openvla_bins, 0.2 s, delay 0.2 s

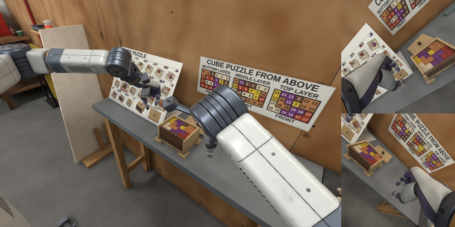R 116 97 472, 0 80 60, 50 -52 70, 10, tips 15 29 125, 15 65 126, 7 43 74, -10 40 66, -21 39 59. L -76 -37 694, 0 81 58, -70 42 -58, 16, tips 15 -25 125, 15 -69 126, 6 -43 74, -10 -40 66, -21 -39 60. Camera 516, 0 -81 -59

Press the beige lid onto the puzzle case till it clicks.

149 139 100 129 120 122 27 128 128 128 128 128 128 128 128 128 128 128 128 128 128 128 171 135 139 128 132 132 42 128 128 128 128 128 128 128 128 128 128 128 128 128 128 128
